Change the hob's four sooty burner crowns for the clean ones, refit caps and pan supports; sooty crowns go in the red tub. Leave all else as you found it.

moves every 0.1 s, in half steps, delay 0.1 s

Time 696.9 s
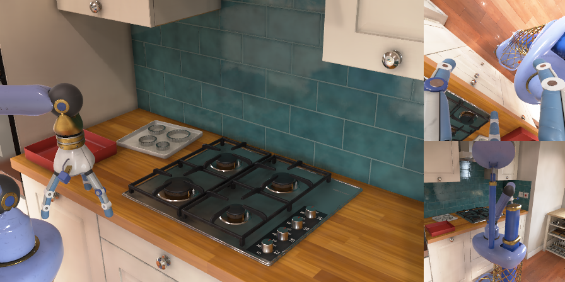C525 R420665525500600500413500550142t500418647i571541647m429541647e339605525

hold
R500494500
R500482500e500482500
R500466500e500464500
R500452500e500454500
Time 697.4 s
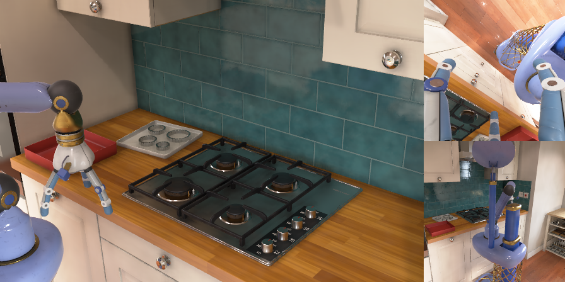C525 R420662525500600500413500550142t500418647i571541647m429541647e339604525

R500448500e500456500
R500450500e502456500
R500456500e502456500
R500458500e500456500
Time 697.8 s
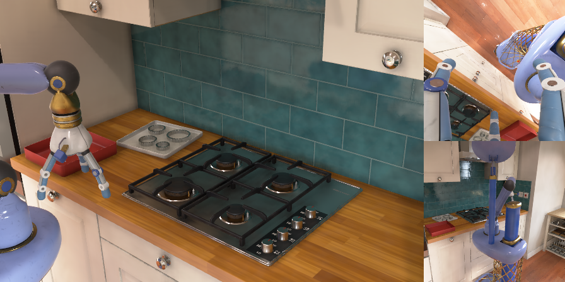C525 R420651524500600500413500550142t500418647i571541647m429541647e339595525

R500468500e500458500
R500482500e500472500
hold
R500500500
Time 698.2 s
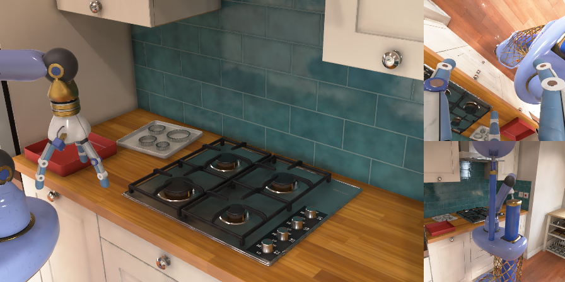C525 R420646524500600500413500550142t500418647i571541647m429541647e339586525

hold
hold
hold
B501496499
B502489495
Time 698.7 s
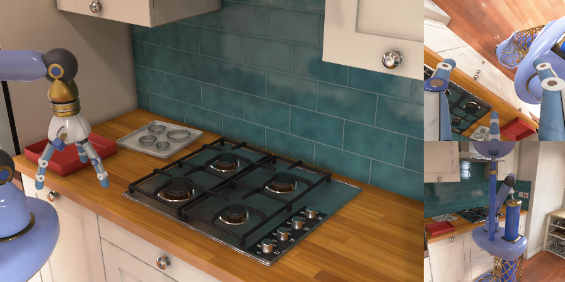C525 R420646524500600500413500550142t500418647i571541647m429541647e339586525

R504500500 B504480491
B507471488
B508462485
B509455482
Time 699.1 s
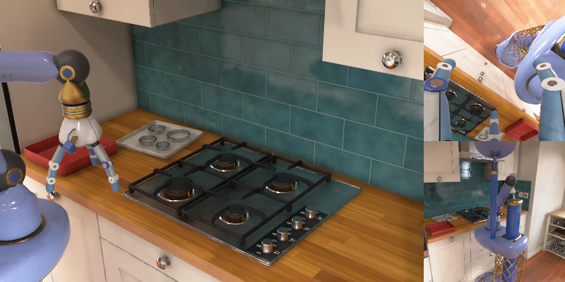C525 R429646520500600500415501552142t500418647i571541647m429541647e346586523

B510450480
B511446478
B512443477
B512442477
